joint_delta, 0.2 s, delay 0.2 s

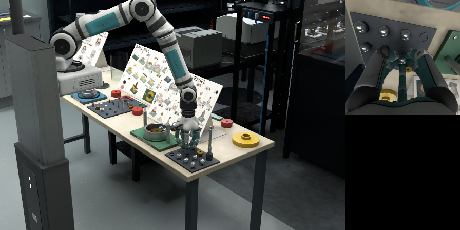R joints 41 59 100 0 22 -84, 448 -334 907, 0 0 -100, 73 68 0, 19, tips 0 -18 146, 16 -6 146, 10 14 146, -11 14 146, -17 -6 146. Torso joints 902. Base. Camera -778 -1733 1855, 58 71 -40, 78 -63 1

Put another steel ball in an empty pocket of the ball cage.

R441396558499551565485t500511494i484505490m490486490r510486490l517505490 B500500500
